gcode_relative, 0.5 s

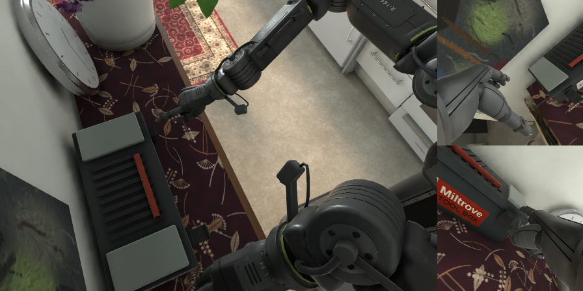R 501 -469 134, 25 -4 -97, 95 -17 26, 0, tips 26 70 74, 23 121 81, 4 34 53, -8 32 49, -16 28 50. L 562 -86 362, 0 0 -100, -100 0 0, 81, tips 13 10 103, 18 -89 104, 3 -90 105, -11 -90 102, -24 -88 86. Camera 596 -84 783, -19 -39 -90, -92 40 2

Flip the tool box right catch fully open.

T1 G91 G1 X17.1 Y0.1 Z-18.7
T1 M100 (little) -1.6 2.7 -2.4
